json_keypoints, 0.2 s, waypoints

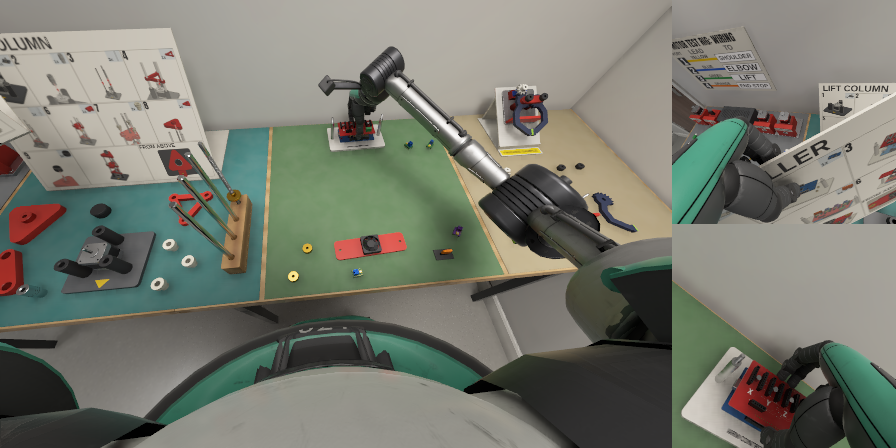R 647 -123 897, 2 -2 -100, 100 3 2, 51, tips 15 14 124, 23 80 125, 6 80 125, -10 42 56, -22 41 51. L 344 626 1323, 7 -27 -96, -79 -60 11, 0, tips 16 -35 124, 22 -47 124, 5 -48 123, -12 -47 122, -28 -49 109. Base. Head -6 56. Camera 109 -7 1312, 48 -6 -87, -10 -99 1
{"right": {"points": [644.5, -120.2, 1016.9, 611.0, -124.0, 896.4, 682.1, -121.9, 897.5], "thumb": [15.2, 13.8, 124.1], "index": [23.4, 79.9, 125.1], "middle": [6.1, 80.0, 125.4], "ring": [-10.4, 42.0, 56.3], "little": [-21.9, 41.4, 51.3]}, "left": {"points": [335.1, 658.1, 1438.1, 335.9, 619.7, 1324.0, 351.8, 631.7, 1321.8], "thumb": [15.8, -34.7, 124.0], "index": [21.6, -47.0, 124.4], "middle": [4.8, -47.8, 123.4], "ring": [-12.4, -47.2, 122.5], "little": [-27.5, -49.2, 109.3]}, "base": [0.0, 0.0, 0.000], "head": [-0.101, 0.971]}

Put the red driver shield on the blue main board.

{"right": {"points": [645.8, -120.2, 1013.5, 618.2, -123.6, 893.4, 674.9, -121.9, 893.7], "thumb": [16.0, 28.1, 122.3], "index": [22.8, 72.2, 124.4], "middle": [6.0, 72.4, 124.0], "ring": [-10.6, 42.2, 56.2], "little": [-21.2, 40.6, 51.8]}, "left": {"points": [334.8, 658.0, 1438.9, 335.5, 619.4, 1324.9, 351.7, 631.6, 1322.6], "thumb": [18.2, -55.9, 116.0], "index": [18.2, -29.1, 114.6], "middle": [4.9, -43.9, 121.2], "ring": [-11.9, -44.8, 121.4], "little": [-27.5, -49.8, 109.2]}, "base": [0.1, 0.2, 0.000]}
